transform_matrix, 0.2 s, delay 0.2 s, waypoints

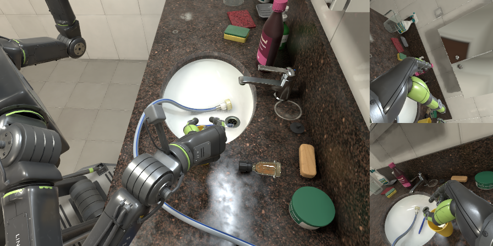R 375 -400 1020, 53 69 -50, 79 -61 0, 12, tips 15 28 124, 16 66 125, 6 43 74, -10 40 66, -21 39 60. L 453 117 1217, 11 -98 17, -98 -8 19, 96, tips 15 12 123, 21 -106 124, 4 -106 125, -13 -107 122, -28 -104 102. Camera 138 -654 1463, 36 50 -79, 77 -63 -5
right matrix: 0.302 0.793 0.530 0.375 0.397 -0.609 0.686 -0.400 0.867 0.003 -0.498 1.020; gripper: 0.012; thumb: 0.015 0.028 0.124; index: 0.016 0.066 0.125; middle: 0.006 0.043 0.074; ring: -0.010 0.040 0.066; little: -0.021 0.039 0.060
left matrix: 0.170 -0.979 0.109 0.453 0.189 -0.077 -0.979 0.117 0.967 0.187 0.172 1.217; gripper: 0.096; thumb: 0.015 0.012 0.123; index: 0.021 -0.106 0.124; middle: 0.004 -0.106 0.125; ring: -0.013 -0.107 0.122; little: -0.028 -0.104 0.102

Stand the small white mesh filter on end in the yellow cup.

right matrix: 0.430 0.793 0.432 0.356 0.562 -0.610 0.559 -0.423 0.706 0.003 -0.708 1.060; gripper: 0.068; thumb: 0.015 -0.011 0.123; index: 0.015 0.105 0.124; ring: -0.010 0.040 0.065
left matrix: 0.170 -0.979 0.109 0.453 0.190 -0.076 -0.979 0.118 0.967 0.187 0.173 1.217
